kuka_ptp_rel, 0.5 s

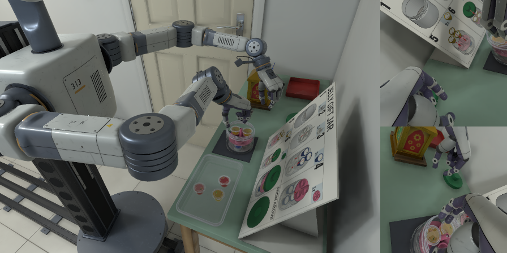R joints 90 5 -96 89 -122 61 -122, 546 156 100, 2 1 -100, 81 58 3, 48, tips 15 16 124, 24 78 126, 7 78 125, -10 40 66, -21 39 60. L joints 85 52 -90 71 110 -53 -36, 659 310 84, 0 0 -100, -68 74 0, 13, tips 15 -27 124, 15 -66 126, 6 -43 74, -10 -40 66, -21 -39 60. Torso joints 608. Base. Camera 567 -510 602, -22 76 -61, 97 22 -8

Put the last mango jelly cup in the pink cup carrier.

R: PTP_REL {A1 1.66, A2 8.71, A3 0.45, A4 8.87, A5 0.99, A6 0.59, A7 -0.36}
R: GRIP(42.9)
R: SET_thumb({thumb_x 0.5, thumb_y 1.2, thumb_z 0.1})
R: SET_index({index_x -0.5, index_y -1.9, index_z 0.0})
R: SET_middle({middle_x 0.0, middle_y -2.8, middle_z 0.0})
R: SET_ring({ring_x 0.1, ring_y 0.6, ring_z 0.0})
R: SET_little({little_x -0.4, little_y -0.1, little_z 0.4})
L: GRIP(12.4)
